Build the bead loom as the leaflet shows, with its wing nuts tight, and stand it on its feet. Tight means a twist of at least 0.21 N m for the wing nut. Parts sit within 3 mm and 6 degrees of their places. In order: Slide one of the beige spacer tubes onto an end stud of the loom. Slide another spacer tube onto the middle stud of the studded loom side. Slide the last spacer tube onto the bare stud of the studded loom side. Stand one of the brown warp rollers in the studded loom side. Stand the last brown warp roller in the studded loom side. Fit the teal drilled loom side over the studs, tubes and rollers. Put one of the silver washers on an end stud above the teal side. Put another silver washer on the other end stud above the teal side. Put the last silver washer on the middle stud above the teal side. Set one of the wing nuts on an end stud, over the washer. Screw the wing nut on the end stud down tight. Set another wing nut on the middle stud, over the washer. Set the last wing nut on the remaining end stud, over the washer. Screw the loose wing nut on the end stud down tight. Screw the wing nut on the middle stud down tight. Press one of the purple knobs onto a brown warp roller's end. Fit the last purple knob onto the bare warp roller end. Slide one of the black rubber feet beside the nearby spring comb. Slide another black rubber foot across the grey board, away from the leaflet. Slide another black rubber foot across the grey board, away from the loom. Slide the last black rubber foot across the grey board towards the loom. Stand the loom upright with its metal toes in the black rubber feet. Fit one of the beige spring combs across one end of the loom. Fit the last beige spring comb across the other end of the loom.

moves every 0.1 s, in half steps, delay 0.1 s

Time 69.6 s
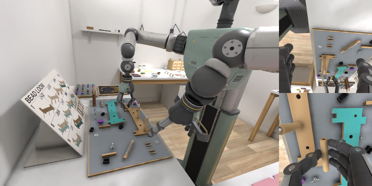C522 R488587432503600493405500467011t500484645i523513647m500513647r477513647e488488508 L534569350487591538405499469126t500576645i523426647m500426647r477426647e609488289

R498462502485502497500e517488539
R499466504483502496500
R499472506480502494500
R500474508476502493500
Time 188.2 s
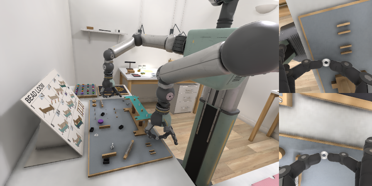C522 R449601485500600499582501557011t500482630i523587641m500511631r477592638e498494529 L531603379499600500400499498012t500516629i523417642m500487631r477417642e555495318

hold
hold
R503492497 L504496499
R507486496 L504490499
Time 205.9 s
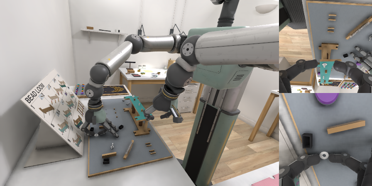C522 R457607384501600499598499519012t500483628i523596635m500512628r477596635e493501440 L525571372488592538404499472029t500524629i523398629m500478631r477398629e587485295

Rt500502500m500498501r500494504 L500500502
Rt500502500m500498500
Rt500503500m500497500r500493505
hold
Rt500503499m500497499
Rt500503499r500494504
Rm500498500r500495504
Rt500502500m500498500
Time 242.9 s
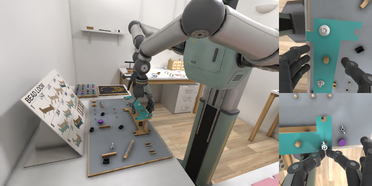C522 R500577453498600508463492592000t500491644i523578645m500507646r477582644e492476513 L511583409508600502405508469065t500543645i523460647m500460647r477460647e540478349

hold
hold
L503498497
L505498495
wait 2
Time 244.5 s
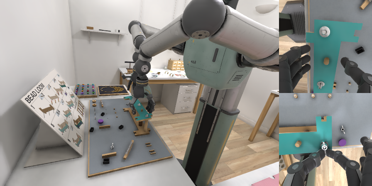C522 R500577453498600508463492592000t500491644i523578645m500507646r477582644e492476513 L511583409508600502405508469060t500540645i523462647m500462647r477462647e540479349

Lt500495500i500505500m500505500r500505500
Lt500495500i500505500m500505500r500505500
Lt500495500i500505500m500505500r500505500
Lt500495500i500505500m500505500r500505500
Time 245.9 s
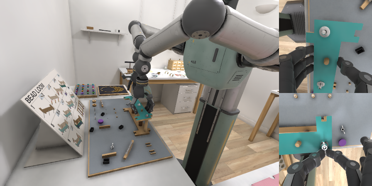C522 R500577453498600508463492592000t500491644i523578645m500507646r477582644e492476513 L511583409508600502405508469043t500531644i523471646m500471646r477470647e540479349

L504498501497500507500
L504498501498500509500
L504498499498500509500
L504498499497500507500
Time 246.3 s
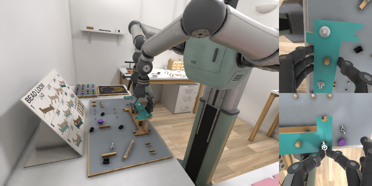C522 R500577453498600508463492592000t500491644i523578645m500507646r477582644e492476513 L511583409503600501405503469043t500531644i523471646m500471646r477471647e540478349

L504498499497500507500
L504498501
hold
Rt500507497r500498500 Lt500485496i500508499m500508499r500508499
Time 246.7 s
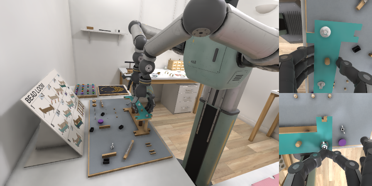C522 R500577453498600508463492592000t500494643i523578645m500504645r477582644e492476513 L511583409500600499405499469037t500528644i523474646m500474646r477474646e540477349

hold
R504500499500502500500r500498501 Lt500485496
R503500497500516500500r500498501 Lr500508498
R503498495500534500500
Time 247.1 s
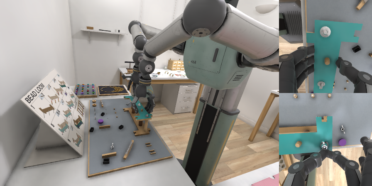C522 R500577453499600508467492594000t500495643i523578645m500504645r477579645e492476513 L511583409500600499405500469037t500528644i523474646m500474646r477474646e540477349

R503498493500554500500
R502500491500570500500
R500500492500578500500e499502494
R500500492500578500500
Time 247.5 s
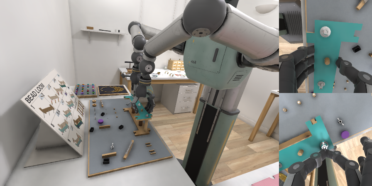C522 R500577452502600508508492599000t500495643i523578645m500504645r477578645e492477513 L511583409500600499405500469037t500528644i523474646m500474646r477474646e540477349

R498500492500578502500
R496500493500578500500
R494500493500576500500
R495500495500576500500e503506505
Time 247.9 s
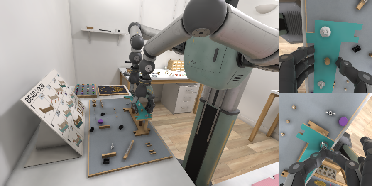C522 R499577451506600505561492579000t500495643i523578645m500505645r477578645e492478514 L511583408500600499405500469037t500529644i523473647m500474647r477473646e540477349

R495502495500578500500 Lt500484495i500509498m500508498r500508498
R493504497500578500500
R494504501502578500500
R493502504502578500500
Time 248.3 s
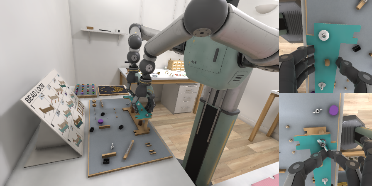C522 R497578450508600501596492525000t500495643i523578645m500505646r477578645e493481517 L511583409500600500405500469037t500529644i523474647m500474646r477474646e540477349

R494500501500578500500e509506521
R496498501500578500500m500486493e508504519
R497496503500578500500e511508520
R497498505500578500500e511510520
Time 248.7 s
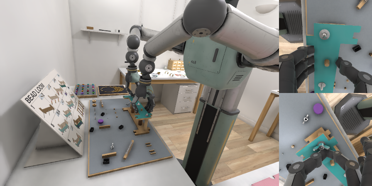C522 R496578451508600496594491467000t500495643i523578645m500505645r477578645e495483522 L511583409500600500405500469037t500528644i523474647m500474646r477474646e540477349

R497498505500578500500t500507497e510510518 Lt500484496
R495500507502578502500e506508517
R498500509502576500500e507508515
R500500508500578500500e510508516
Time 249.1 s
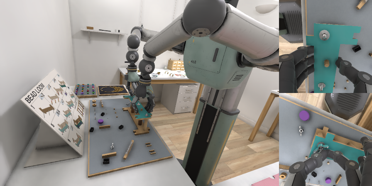C522 R495577452505600493560492420000t500497642i523578645m500506646r477578645e497484526 L511583409500600500405500469037t500528644i523473647m500473646r477473646e540477349

R502500510500578500500e510508516 Lm500509498
R504500509500576500500
R504500509502578500500
R504502509502578500500m500484492
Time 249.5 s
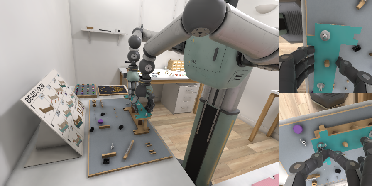C522 R495577453500600491513491401000t500498642i523578645m500507647r477578645e499485529 L511583409500600499405500469037t500529645i523474647m500474646r477474646e540477349

R506500509500576500500 Lt500483495
R508500508500576500500e503500503 Lr500509498
R510500508502578500500e497496497
R510500506502574500500e494498493
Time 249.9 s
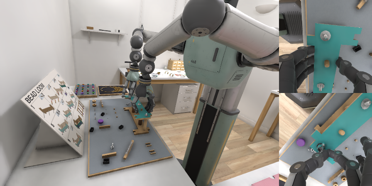C522 R496577455496600493456492410000t500499641i523578645m500507647r477578645e499486530 L511583409500600499405500469037t500528645i523474647m500474646r477473646e540477350

R509500504500562500500m500483491e497500495
R511500504500544500500
R509500502500524500500m500482491
hold
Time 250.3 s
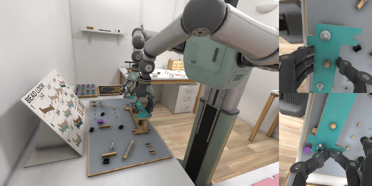C522 R497577455494600495424492436000t500501640i523578645m500508647r477578645e499486529 L511583409500600499405500470037t500528645i523474647m500473647r477473646e540477349

hold
hold
hold
hold
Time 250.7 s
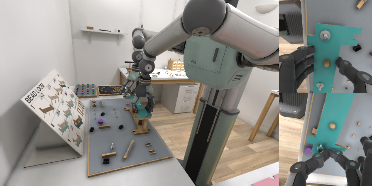C522 R497577455494600495423492437000t500500640i523578645m500507647r477578645e499486529 L511583409500600499405500470037t500528645i523474647m500473646r477473646e540477350

hold
hold
L502500498
Lt500499500i500501500m500501500r500499500
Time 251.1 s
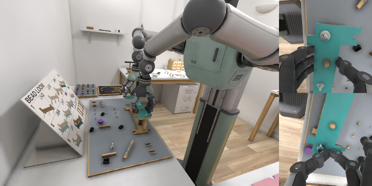C522 R497577455494600495423492437000t500500640i523578645m500507647r477578645e499486529 L511583409500600499405500470037t500528645i523474647m500473646r477473646e540477350

Lt500494498i500504499m500504499r500503499
Lt500487496i500508498m500507498r500507499
Lt500482495i500510498m500510498r500510499
hold
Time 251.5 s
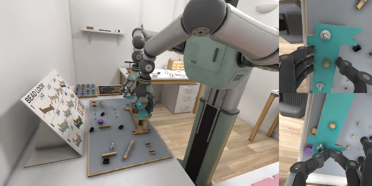C522 R497577455494600495423492437000t500500640i523578645m500508647r477578645e499486529 L511583409500600499405500470037t500528644i523474646m500473646r477472646e540477349

Lr500509498
hold
hold
hold
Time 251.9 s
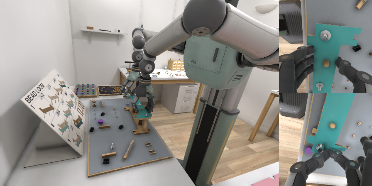C522 R497577455494600495423492437000t500500640i523578645m500508647r477578645e499486529 L511583409500600499405500470037t500527645i523473647m500473647r477472646e540477349

hold
hold
hold
hold
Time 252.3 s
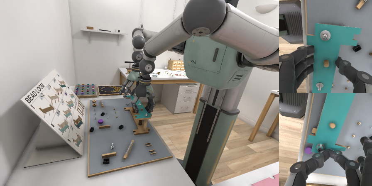C522 R497577455494600495423492437000t500500640i523578645m500508647r477578645e499486529 L511583409500600499405500470037t500527645i523473647m500473647r477472646e540477349

hold
hold
hold
hold
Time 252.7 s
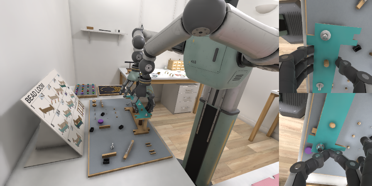C522 R497577455494600495423492437000t500500640i523578645m500508647r477578645e499486529 L511583409500600499404500470037t500527645i523473647m500473647r477472646e540477349

hold
hold
hold
hold
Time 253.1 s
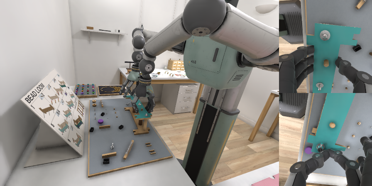C522 R497577456494600495423492437000t500500640i523578645m500507647r477578645e499486529 L511583409500600499404500471037t500527645i523473647m500473647r477472646e540477349

hold
hold
hold
Lm500510498
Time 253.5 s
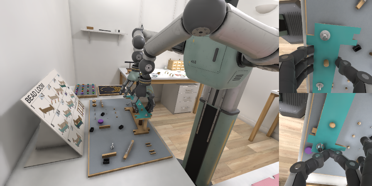C522 R497577456494600495423492437000t500500640i523578645m500507647r477578645e499486529 L511583409500600499405500470037t500527645i523473647m500473647r477472646e540477349

hold
hold
hold
hold
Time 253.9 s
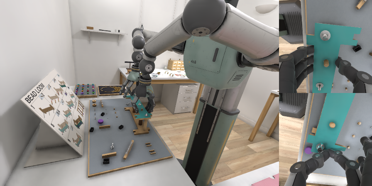C522 R497578456494600495423492437000t500500640i523578645m500508647r477578645e499486529 L511583409500600499404500470037t500527645i523473647m500473647r477472646e540477349

hold
hold
Rt500502500
Li500510497
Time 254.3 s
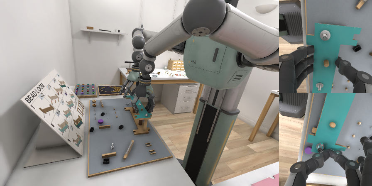C522 R497578456494600495423492436000t500500640i523578645m500508647r477578645e499486529 L511583409500600499404500470037t500527645i523473647m500472647r477472646e540477349

hold
hold
Li500510498
Rm500482491
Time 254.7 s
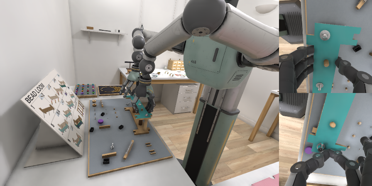C522 R497577456494600495423492436000t500500641i523578645m500508647r477578645e499486529 L511583409500600499404500471037t500527645i523473646m500473647r477472646e540477349

hold
Rt500502500
hold
hold
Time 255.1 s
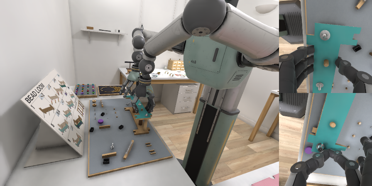C522 R497578456494600495423492436000t500500641i523578645m500507648r477578645e499486529 L511583409500600499405500470037t500527645i523473647m500473647r477472646e540477349

Rt500503499
Rm500481490
hold
hold
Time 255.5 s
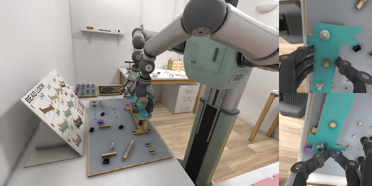C522 R497578456494600495423492436000t500501641i523578645m500507648r477578645e499486529 L511583409500600499405500470037t500527645i523473647m500473647r477472646e540477349

hold
hold
hold
R502494498
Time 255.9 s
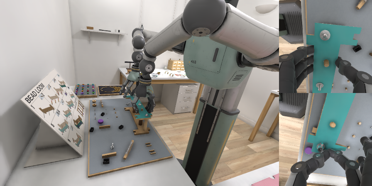C522 R497577456494600495423492436000t500501641i523578645m500508648r477578645e499486529 L511583409500600499405500470037t500527645i523473647m500473647r477472646e540477349

R502490498
R503484497502500498500
R505480497503500495500e497478488
R505480497505500495500e495472485
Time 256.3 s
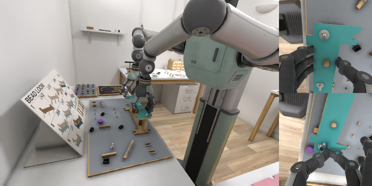C522 R497575455495600496423494436000t500500641i523578645m500507648r477578645e499485528 L511583409500600499405499470037t500527645i523473647m500473647r477472646e540477349

R507480496507500492500m500481490e494474483
R508484498507500492500e495478485
R506486499503500495500e497482488
R502492500502500498500e499488494
